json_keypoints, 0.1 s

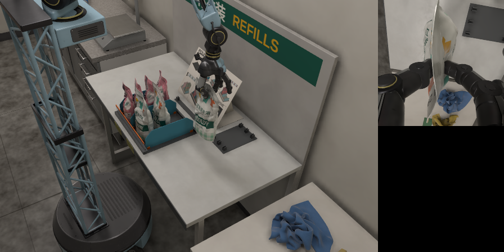R 452 -459 388, -6 0 -100, 100 2 -6, 2, tips 0 -16 175, 30 95 176, 0 10 177, -30 94 176. Camera -361 -1431 1301, 44 61 -66, 81 -59 0
{"arm": {"points": [458.8, -458.5, 508.3, 440.5, -458.9, 389.1, 462.8, -458.5, 387.8], "thumb": [0.0, -15.5, 175.4], "index": [30.3, 94.9, 176.3], "middle": [0.0, 10.0, 176.6], "ring": [-30.3, 94.4, 176.2]}}

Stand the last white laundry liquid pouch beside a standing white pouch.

{"arm": {"points": [467.5, -402.4, 509.8, 447.2, -401.4, 391.1, 467.2, -401.4, 389.4], "thumb": [0.0, -1.1, 168.9], "index": [30.3, 95.4, 176.0], "middle": [0.0, -9.4, 166.7], "ring": [-30.3, 94.9, 176.1]}}
